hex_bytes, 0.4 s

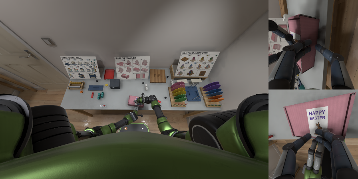R 32 960 299, -33 94 10, 93 34 -14, 11, tips 0 -14 146, 12 14 147, -12 14 147. L 30 1013 251, 22 61 76, -11 79 -61, 9, tips 0 14 145, 12 -13 147, -12 -12 147. Base. Head 0 64. Camera 1048, 0 90 43, 100 0 0

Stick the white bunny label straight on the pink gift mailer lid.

8D67AF81D800800800EB88008008008008008008007F07FD800800800800800800ECD800800800800800800800800800800800800800800
